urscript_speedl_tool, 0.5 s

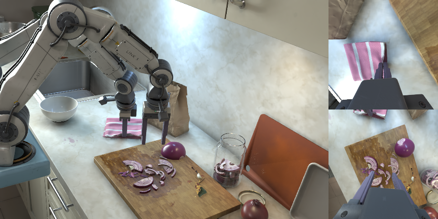R 17 643 1058, -2 99 14, 99 0 13, 51. L -92 757 1288, -1 97 26, 6 26 -96, 2. Camera 780, 4 45 89, 100 -8 0

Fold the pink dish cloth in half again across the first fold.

speedl(in_tool([0.000, 0.000, 0.000, 0.00, 0.00, 0.00]), a=5) # right
rq_move(92) # right
speedl(in_tool([0.000, 0.000, 0.000, 0.00, 0.00, 0.00]), a=5) # left
rq_move(203) # left
